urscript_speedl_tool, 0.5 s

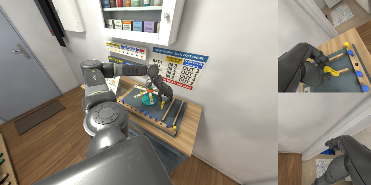R 572 28 -11, -1 100 0, 90 1 43, 96, tips 15 -12 123, 21 106 124, 4 106 125, -13 107 122, -28 104 102. L 160 440 423, 0 100 0, -92 0 39, 10, tips 15 -32 124, 24 -57 126, 7 -57 125, -10 -40 61, -21 -39 55. Base. Head 65 40. Camera 638, 0 65 76, 100 0 0

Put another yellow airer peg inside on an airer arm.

speedl(in_tool([0.001, 0.002, 0.001, 0.00, 0.00, 0.00]), a=5) # right
rq_move(0) # right
set_thumb([0.000, 0.000, 0.000]) # right
set_index([0.000, 0.000, 0.000]) # right
set_middle([0.000, 0.000, 0.000]) # right
set_ring([0.000, 0.000, 0.000]) # right
set_little([0.000, 0.000, 0.000]) # right
speedl(in_tool([-0.241, 0.084, -0.014, 0.00, 0.01, -0.12]), a=5) # left
rq_move(255) # left
set_thumb([0.000, -0.002, -0.002]) # left
set_index([0.000, 0.000, 0.000]) # left
set_middle([-0.002, 0.002, 0.000]) # left
set_ring([-0.001, -0.002, -0.006]) # left
set_little([-0.001, -0.002, -0.005]) # left
set_base([0.000, 0.000, 0.000])
set_head([0.00, 0.00])
